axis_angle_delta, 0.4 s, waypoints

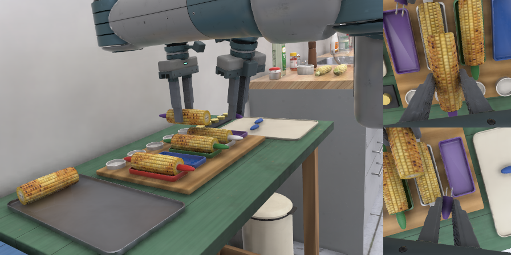R 480 -179 105, 24 -11 -96, -40 -92 1, 18. L 626 -134 102, 0 0 -100, -1 100 0, 44. Base. Camera 22 654 321, 57 -78 -25, -82 -57 -10

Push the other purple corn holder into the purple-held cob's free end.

right position: 1.7 3.8 0.4; rotation: 0.00 0.01 1.00 22.8; gripper: 0.0
left position: 0.0 0.0 0.1; gripper: 3.4
base: 0.0 0.0 0.0
